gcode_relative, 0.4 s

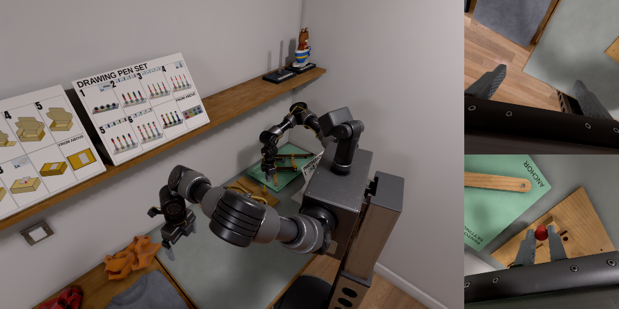R 449 -314 114, 0 0 -100, -73 69 0, 20. L 447 448 430, 0 0 -100, 0 -100 0, 110. Base. Camera 7 826 1201, 42 -69 -59, -87 -49 -4

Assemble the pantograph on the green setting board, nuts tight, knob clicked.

T1 G91 G1 X-21.2 Y-38.0 Z-7.6 A0.0 B0.0 C0.0 S0.0
